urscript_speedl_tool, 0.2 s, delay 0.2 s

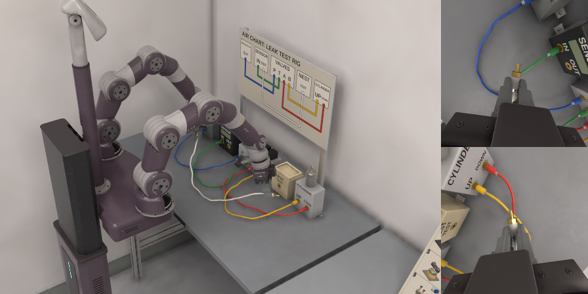R 181 1320 1697, 25 97 -7, -22 -1 -98, 13. L -93 1320 2091, 3 97 25, 99 0 -11, 13. Base. Camera 1438, 0 55 83, 100 0 0

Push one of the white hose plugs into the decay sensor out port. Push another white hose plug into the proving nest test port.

speedl(in_tool([-0.010, -0.143, -0.005, 0.18, 0.01, -0.68]), a=5) # right
rq_move(255) # right
speedl(in_tool([0.021, 0.096, 0.005, -0.18, 0.00, 0.69]), a=5) # left
rq_move(255) # left
set_base([0.000, 0.000, 0.00])
